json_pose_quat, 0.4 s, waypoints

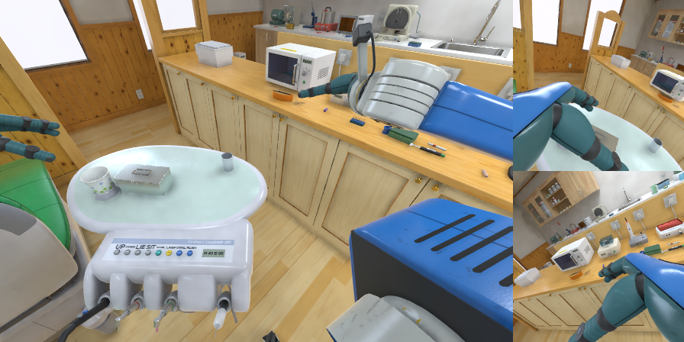R 463 -402 1157, 91 18 -37, 16 -98 -9, 96, tips 15 -12 123, 21 106 124, 4 106 125. L 606 133 1114, 5 -83 -56, -100 -6 0, 96, tips 15 12 123, 21 -106 124, 4 -106 125. Base. Head -30 41. Camera 126 -42 1328, 65 -37 -66, -49 -87 0
{"right": {"position": [0.463, -0.402, 1.157], "rotation": [0.082, -0.826, -0.044, -0.556], "gripper": 0.096, "thumb": [0.015, -0.012, 0.123], "index": [0.021, 0.106, 0.124], "middle": [0.004, 0.106, 0.125]}, "left": {"position": [0.606, 0.133, 1.114], "rotation": [0.321, 0.643, -0.605, 0.342], "gripper": 0.096, "thumb": [0.015, 0.012, 0.123], "index": [0.021, -0.106, 0.124], "middle": [0.004, -0.106, 0.125]}, "base": [0.000, 0.000, 0.000], "head": [-0.518, 0.718]}

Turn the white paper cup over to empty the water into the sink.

{"right": {"position": [0.522, -0.376, 1.071], "rotation": [0.083, -0.829, -0.048, -0.551], "thumb": [0.015, -0.011, 0.123], "index": [0.021, 0.105, 0.124], "middle": [0.004, 0.105, 0.125]}, "left": {"position": [0.638, 0.152, 1.065], "rotation": [0.322, 0.654, -0.561, 0.392]}}
